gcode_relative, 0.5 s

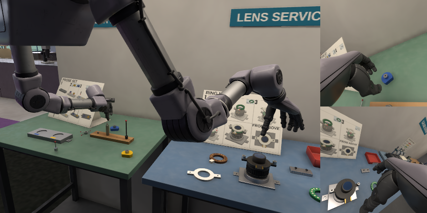R 584 -428 1120, 7 3 -100, 91 -41 5, 96, tips 15 -12 123, 26 105 124, 5 106 125, -16 106 122, -40 102 103. L 505 422 991, 23 9 -97, -73 -65 -23, 38, tips 15 -21 125, 23 -73 126, 5 -73 125, -11 -40 66, -27 -37 60. Base. Camera -219 -578 1399, 73 62 -28, 65 -76 2

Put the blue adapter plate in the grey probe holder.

T2 G91 G1 X46.1 Y12.9 Z-44.3 A-4.2 B11.2 C-18.3 S24.1
T2 M100 (thumb) -0.9 -2.1 -0.2
T2 M100 (index) 0.1 4.3 -0.3
T2 M100 (middle) 0.0 2.0 0.7
T2 M100 (ring) -0.1 -0.6 -1.5
T2 M100 (little) -0.3 -0.9 0.1
